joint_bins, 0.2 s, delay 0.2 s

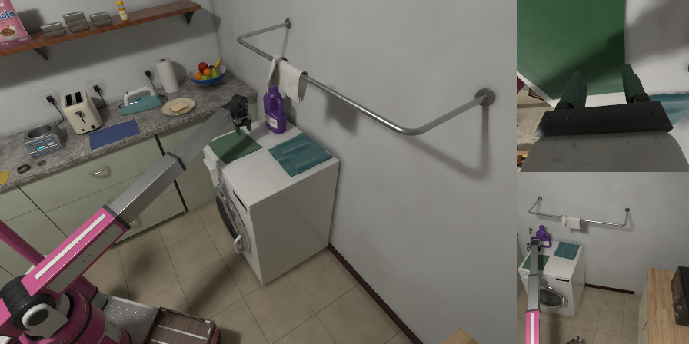R joints -67 99 322 343 0 -99 -71, 411 1094 928, 0 0 -100, 68 73 0, 58. Camera 915 -167 1860, -24 69 -68, 96 25 -9

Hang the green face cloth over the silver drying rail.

128 126 127 127 128 130 128 156
